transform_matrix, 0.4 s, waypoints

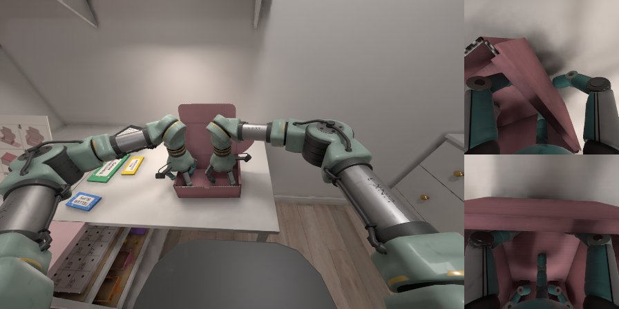R 514 55 17, -1 0 -100, -91 41 0, 71, tips 0 -44 147, 38 22 146, -36 21 146. L 504 209 18, 0 0 -100, -6 100 0, 45, tips 0 28 133, 28 -15 133, -29 -15 131. Base. Camera 108 5 518, 75 3 -67, 5 -100 0
right matrix: -0.415 -0.910 -0.005 0.514 -0.910 0.415 -0.001 0.055 0.003 0.005 -1.000 0.017; gripper: 0.071; thumb: 0.000 -0.044 0.147; index: 0.038 0.022 0.146; middle: -0.036 0.021 0.146
left matrix: -0.998 -0.058 -0.003 0.504 -0.058 0.998 0.001 0.209 0.003 0.001 -1.000 0.018; gripper: 0.045; thumb: 0.000 0.028 0.133; index: 0.028 -0.015 0.133; middle: -0.029 -0.015 0.131
base: 0.000 0.000 0.000

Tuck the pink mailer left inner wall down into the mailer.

right matrix: -0.415 -0.910 -0.001 0.513 -0.910 0.415 -0.004 0.054 0.004 -0.001 -1.000 0.008; gripper: 0.074; index: 0.041 0.024 0.148; middle: -0.037 0.021 0.147
left matrix: -0.998 -0.058 -0.004 0.505 -0.058 0.998 0.002 0.209 0.004 0.003 -1.000 0.017; gripper: 0.035; thumb: 0.000 0.023 0.133; index: 0.022 -0.012 0.132; middle: -0.020 -0.011 0.133
base: 0.000 0.000 -0.001
